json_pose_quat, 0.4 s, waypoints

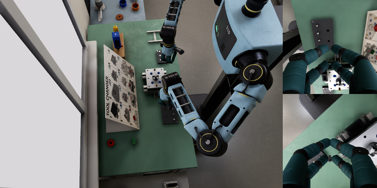R 286 -140 975, -10 11 -99, 63 78 2, 0, tips 19 -6 131, 19 7 131, -19 12 131, -19 -11 131. L 340 146 1034, 0 1 -100, 100 -7 0, 3, tips 19 10 131, 19 -10 131, -19 -9 131, -19 10 131. Base. Camera 482 577 2106, -1 -41 -91, -100 8 -2
{"right": {"position": [0.286, -0.140, 0.975], "rotation": [0.063, -0.332, -0.941, -0.034], "gripper": 0.000, "thumb": [0.019, -0.006, 0.131], "index": [0.019, 0.007, 0.131], "middle": [-0.019, 0.012, 0.131], "ring": [-0.019, -0.011, 0.131]}, "left": {"position": [0.340, 0.146, 1.034], "rotation": [0.002, -0.730, -0.683, -0.002], "gripper": 0.003, "thumb": [0.019, 0.010, 0.131], "index": [0.019, -0.010, 0.131], "middle": [-0.019, -0.009, 0.131], "ring": [-0.019, 0.010, 0.131]}, "base": [0.000, 0.000, 0.000]}

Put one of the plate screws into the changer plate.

{"right": {"position": [0.307, -0.025, 0.976], "rotation": [0.123, -0.329, -0.934, -0.065], "thumb": [0.019, -0.003, 0.130], "index": [0.019, 0.003, 0.129], "middle": [-0.019, 0.006, 0.129], "ring": [-0.019, -0.005, 0.129]}, "left": {"position": [0.340, 0.147, 1.034], "thumb": [0.019, 0.010, 0.130], "index": [0.019, -0.009, 0.131]}}
